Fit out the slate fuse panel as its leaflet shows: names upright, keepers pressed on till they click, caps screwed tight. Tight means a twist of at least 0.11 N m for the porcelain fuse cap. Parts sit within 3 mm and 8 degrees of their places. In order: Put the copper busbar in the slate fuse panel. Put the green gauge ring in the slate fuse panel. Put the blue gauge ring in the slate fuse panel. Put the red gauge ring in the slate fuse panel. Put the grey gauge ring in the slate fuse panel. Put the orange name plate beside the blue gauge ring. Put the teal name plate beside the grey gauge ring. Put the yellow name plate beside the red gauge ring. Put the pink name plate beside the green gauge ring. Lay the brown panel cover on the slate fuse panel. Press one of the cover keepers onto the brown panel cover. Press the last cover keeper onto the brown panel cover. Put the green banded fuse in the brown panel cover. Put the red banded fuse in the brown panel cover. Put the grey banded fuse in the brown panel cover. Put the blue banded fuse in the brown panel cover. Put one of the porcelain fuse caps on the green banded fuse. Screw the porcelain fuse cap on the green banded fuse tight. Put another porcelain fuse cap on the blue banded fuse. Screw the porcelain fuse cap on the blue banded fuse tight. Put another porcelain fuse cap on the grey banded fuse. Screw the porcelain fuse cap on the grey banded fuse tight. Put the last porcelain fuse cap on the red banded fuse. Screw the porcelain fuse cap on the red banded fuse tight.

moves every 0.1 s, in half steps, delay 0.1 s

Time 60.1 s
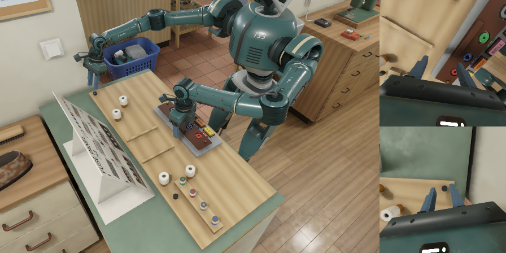C546 R391705500478593470420500560033e464644558 L499699424500600501550500587060e568632393

L493504386501446503500
L493502386499444504500
L492502388499444504500
L490502387499446504500
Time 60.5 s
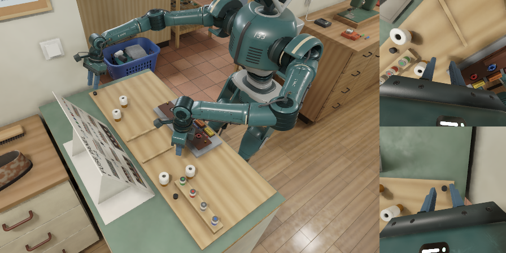C546 R391705500478593470420499560033e464644558 L497699400497600500512500599033e573633390

L491502385501446503500
L492502383499444502500
L492508391499450502500
L494516402498462503500
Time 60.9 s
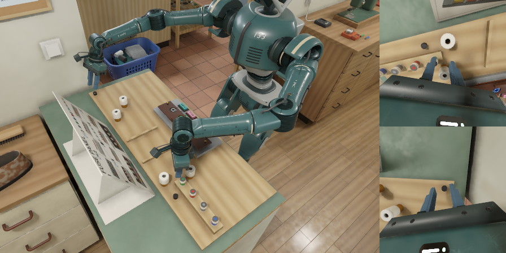C546 R391705500477593470420499560033e464644558 L495700376495600499473499596033e571634391

L497524426498476503500
L500530457
L500526483
L498514496498500499500
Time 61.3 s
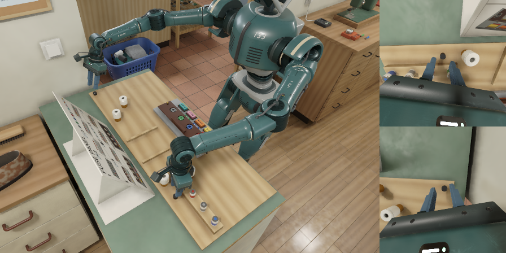C546 R391705500478593471420499560033e464644558 L495706366494600498463499593033e568638393

hold
hold
hold
L502514501
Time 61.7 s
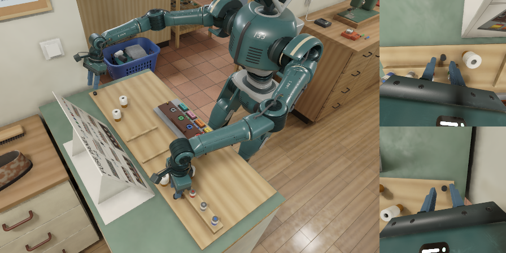C546 R391705500478593470420499560033e464644558 L494706366495600498463500593033e567638394

L499528504
L499542504
L499544502
L500536500
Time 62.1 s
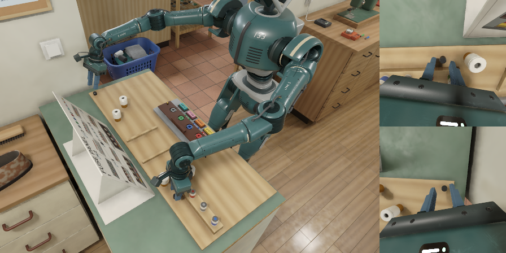C546 R391705500478593470420499560033e464644558 L494714366495600498463500593033e566642395

L497522501
L499510502
L500504500
hold
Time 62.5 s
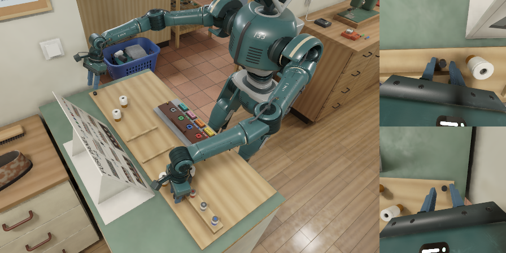C546 R391705500478593470420500560033e464644558 L494717366495600498463500593033e566644396

hold
L500500500500500500467
hold
hold
hold
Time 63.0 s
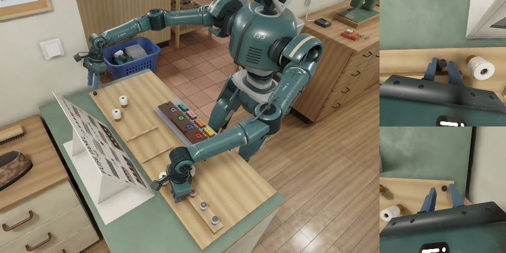C546 R391705500478593470420499560033e464644558 L494717366495600498463500593019e565644396

hold
hold
L500496500
L500480500
L501458503
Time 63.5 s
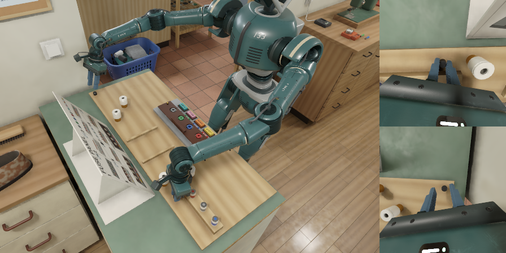C546 R391705500478593470420500560033e464644558 L494715366495600498463500593017e566643395

L503428509
L510412524e532446474
L521420543e547448469
L534446564e557458469
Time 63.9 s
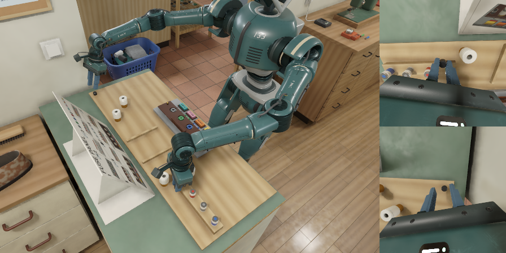C546 R391705500478593470420500560033e464644558 L496699371494600497463500593017e573633390

L544474581e562476472
L549490591
L549502599
L545502598
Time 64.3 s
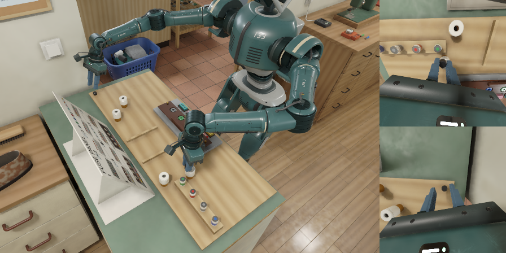C546 R391705500478593470420500560033e464644558 L506696389494600497463501593017e585630385

L544502602
L544502602
L547504602
L547506598
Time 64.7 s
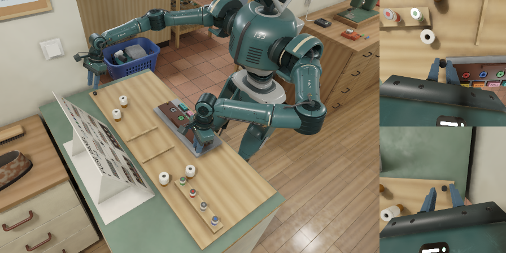C546 R391705500478593470420500560033e464644558 L515696410494600497463501593017e589629384

L544516585e500502500
L534528567e494506501
L520534542
L508530520
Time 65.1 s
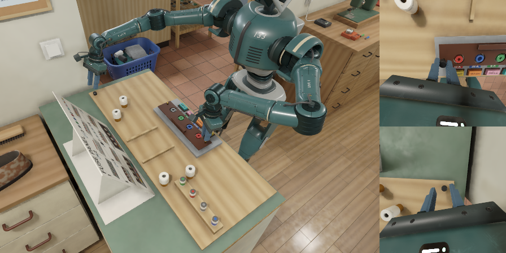C546 R391705500478593470420500560033e464644558 L522701424495600497463500593017e589630384

L502520504
L500512500
hold
hold
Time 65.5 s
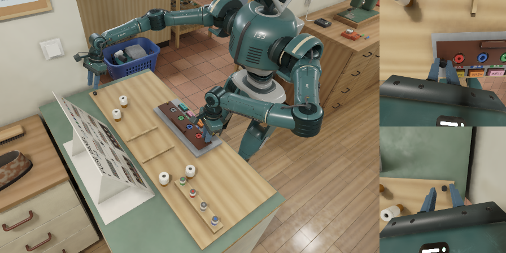C546 R391705500478593470420499560033e464644558 L523704425495600498463500593017e588632384

hold
R502516501 L500510500
R501530503 L502518501
R501540503 L502524501
R499538502 L502522501
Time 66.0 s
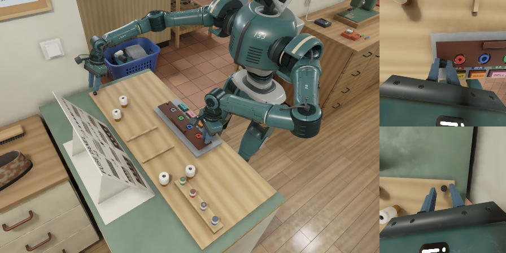C546 R391710501478593470420500559033e465646557 L523707425495600498463500593017e588633384

R499534502 L500520500
R500524500 L500518500
R500514500
hold
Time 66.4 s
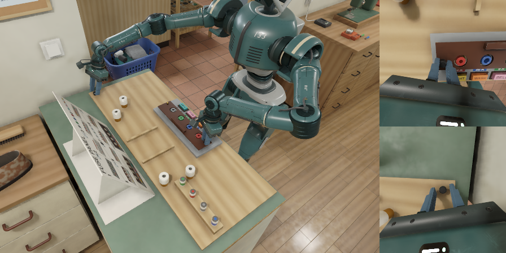C546 R391715501477593470420500560033e465648556 L523708425494600497463500593017e588634384

hold
hold
R498500499 L502508501
L502502501
L502500501
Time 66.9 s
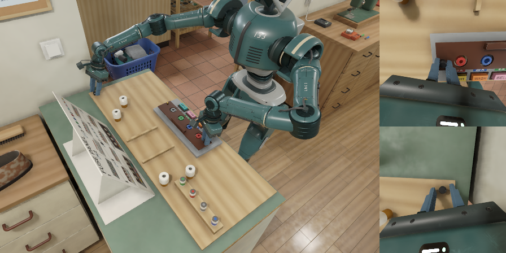C546 R391716501478593470420500560033e465648556 L523708425494600497463500593017e588634384

L502498501
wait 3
R500500500500500500467 L502498501500500500514
L502498501500500500511
hold
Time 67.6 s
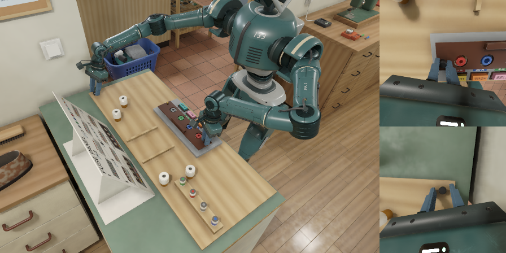C546 R391716501478593470420499560026e465648555 L523708425494600497463500593021e588634384

hold
hold
hold
R500488500 L499490497
R501468498 L499474497
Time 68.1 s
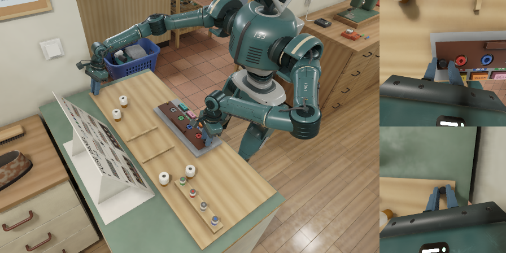C546 R391716501478593470420500560017e465648556 L523708425495600498463500593028e588634384

R520450492 L494462484
R553444486 L481464460501500498500
R584454483 L469472435502500497509
R602472478 L461476418
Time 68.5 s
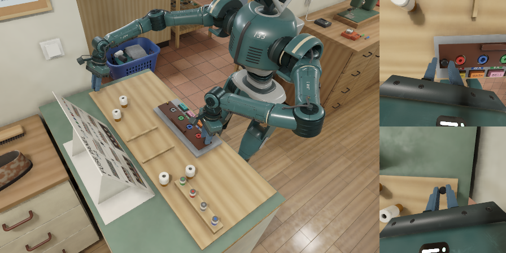C546 R398706499477593471420499560017e466643567 L520701419495600498463500593029e589631384

R612488474 L458482406501500496500
R615496474 L455490402501500496500
R615498474e505498521 L454494404501500496500e470492509
R617498473e505488521 L454494404501500496500
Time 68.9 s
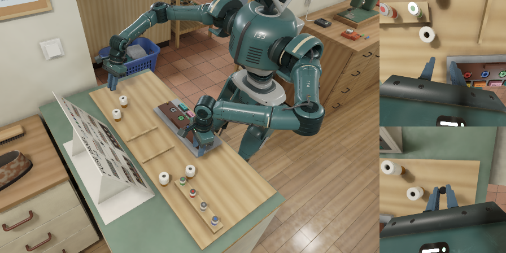C546 R421703494477593471420499560017e468641577 L511698400498600499463500593037e586630385

R617498473e504492515 L458494409501500496500
R620498473 L464498415
R618498472 L472502435
R617498471 L479508457
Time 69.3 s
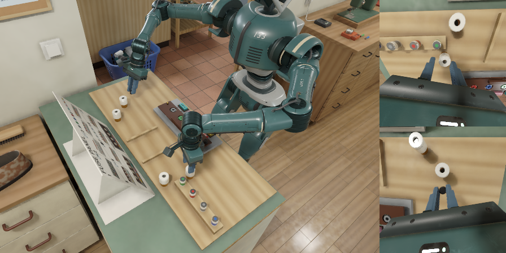C546 R445702488477593470420499560017e469641578 L503697382501600501463500593037e577631388

R615496469 L487508477
R613494468
R604496472501500498500 L499500497500500500500
R593500476e488508453
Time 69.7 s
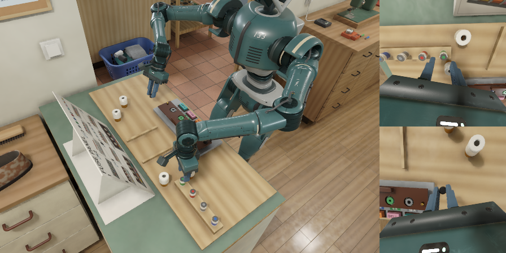C546 R469701482477593470420499560017e467644571 L501698377501600500463500593037e575632389

R569504484
R544506489
R521510495
R509510497
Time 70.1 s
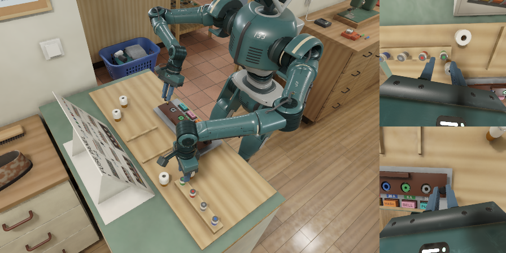C546 R481702479478593471420499560017e466645565 L501698377501600501463500593037e575632389

R503508499
hold
hold
hold
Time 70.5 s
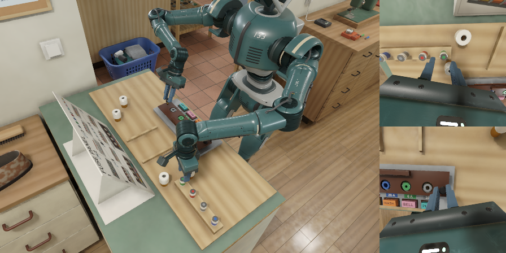C546 R482703479478593471420500560017e466646565 L501698377501600500463500593037e575632389

R500510500 L497516501
R499520502 L496534502
R499526502 L498546503
R500522500 L499548502
R500520500 L499538502
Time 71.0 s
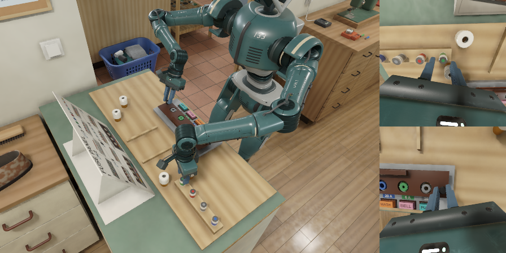C546 R482707479478593471420500560017e466648565 L501705378501600501463500593037e574636390

R500522500 L499528502
L497514498
hold
hold
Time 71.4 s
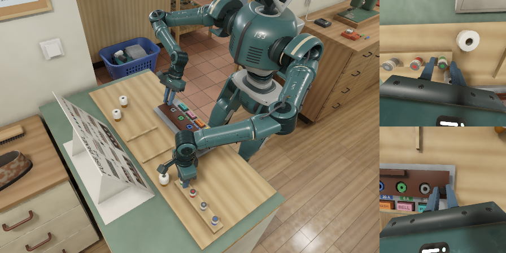C546 R482708479477593470420499560017e466648565 L500710378501600500463500593037e573638390

hold
R502508501
R502500501
R502498501 L500500500
R502496501
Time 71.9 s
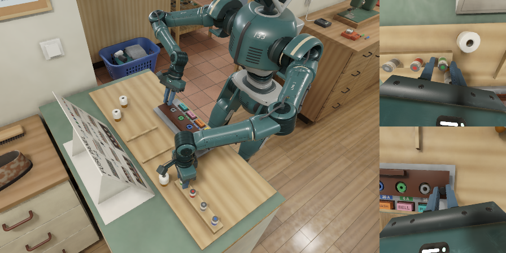C546 R482708479478593471420500560017e466648565 L500710378501600501463500593037e573638390

hold
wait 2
R502486501
R503478499
R502476501
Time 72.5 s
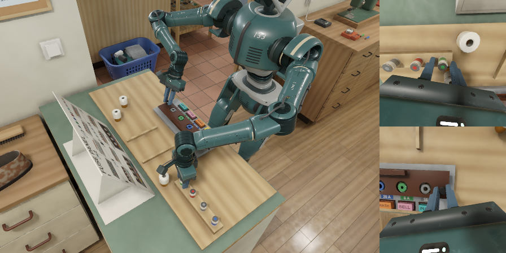C546 R482706479478593471420500560017e466647565 L500710378501600500463500593037e573637390

R500484500
hold
hold
R500500500
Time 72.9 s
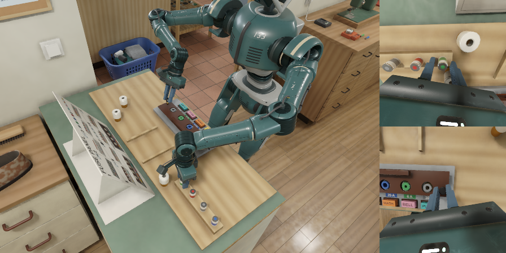C546 R482704479478593471420500560017e466647565 L500710378501600501463500593037e573637390

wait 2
R500510500
R498520499
R498526499
R500522500
R502520501
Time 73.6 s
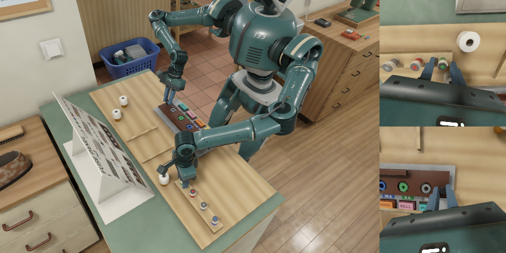C546 R482708479478593471420500560017e466649565 L500710378501600501463500593037e573637390

R502520501
hold
hold
R501512503
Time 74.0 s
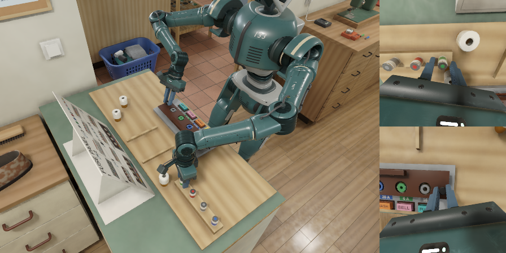C546 R482708479477592470420499560017e467649565 L501710378501600500463500593037e573637390

R501506503
R501502503
R501500503
hold
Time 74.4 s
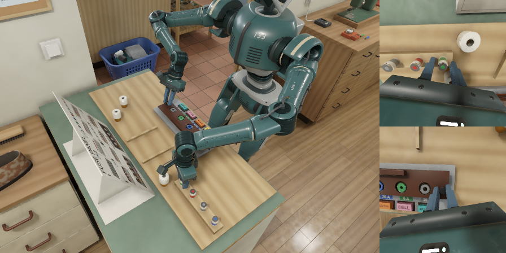C546 R482708479478593470420500560017e466649565 L500710378501600501463500593037e573638390

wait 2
R500490500e497488498
R500482500
R500476500
R500482500
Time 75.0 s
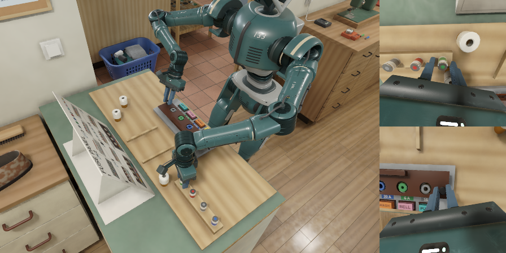C546 R482706479478593471420500560017e466647565 L500710378501600500463500593037e573637390

R500490500
hold
hold
R500510500
